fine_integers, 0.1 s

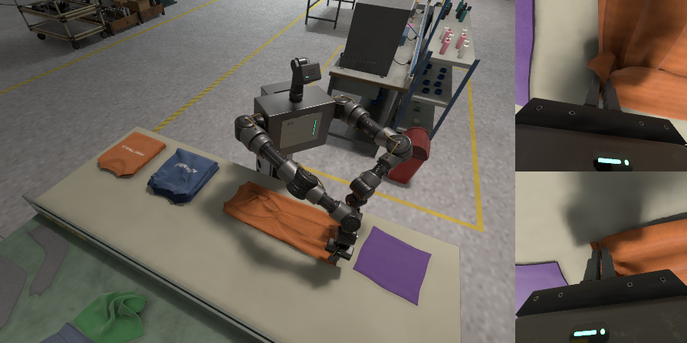R 634 -40 837, 1 0 -100, -76 -65 -1, 5. L 506 102 837, 5 -6 -100, -77 -64 0, 8. Base. Camera 1028 -609 2016, -64 28 -72, 38 92 2
63364,-4042,83671,-28461,13203,-121,498,50553,10169,83732,28150,-13141,1075,822,0,0,0

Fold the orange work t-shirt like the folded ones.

63298,-4126,83249,-28496,13218,6,0,50482,10176,83313,28155,-13135,989,672,-2,0,-1
